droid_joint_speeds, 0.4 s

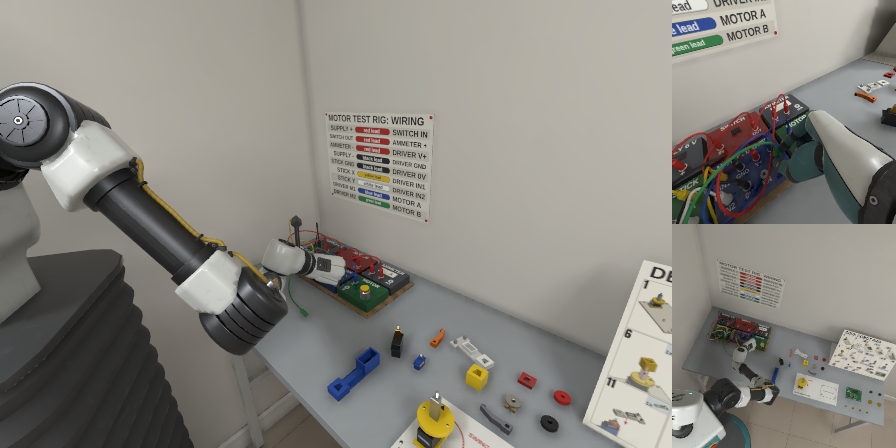R joints -23 37 93 -23 -59 151, 337 -563 71, 65 -18 -74, -29 -96 -2, 1, tips 15 33 124, 17 55 126, 6 43 68, -10 41 60, -21 41 54. Torso joints 452. Base. Camera -463 -476 580, 91 -11 -41, -15 -99 -7

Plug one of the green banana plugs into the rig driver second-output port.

[0.03, -0.04, -0.06, -0.04, 0.04, 0.00, 1.00, 0.000, 0.000, 0.000, 0.000, 0.000, 0.000, 0.000, 0.000, 0.000, 0.000, 0.000, 0.000, 0.000, 0.000, 0.000, 0.000, 0.000, 0.000, 0.000]
